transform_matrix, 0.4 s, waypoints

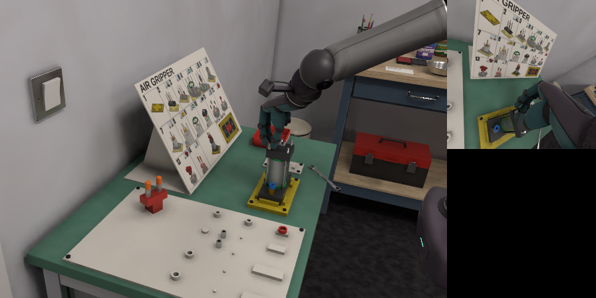R 514 -19 151, 0 1 -100, 71 -70 0, 6, tips 14 35 125, 24 56 125, 6 56 124, -10 43 56, -22 42 51. Base. Camera 344 881 588, 27 -85 -46, -94 -33 6
matrix: 0.702 0.712 0.000 0.514 0.712 -0.702 0.007 -0.019 0.005 -0.005 -1.000 0.151; gripper: 0.006; thumb: 0.014 0.035 0.125; index: 0.024 0.056 0.125; middle: 0.006 0.056 0.124; ring: -0.010 0.043 0.056; little: -0.022 0.042 0.051
base: 0.000 0.000 0.000

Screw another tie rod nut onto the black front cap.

matrix: 0.710 0.704 -0.001 0.514 0.704 -0.710 0.006 -0.019 0.004 -0.005 -1.000 0.151; gripper: 0.015; thumb: 0.015 0.031 0.124; index: 0.024 0.062 0.125; middle: 0.006 0.062 0.126; ring: -0.010 0.041 0.063; little: -0.021 0.039 0.057
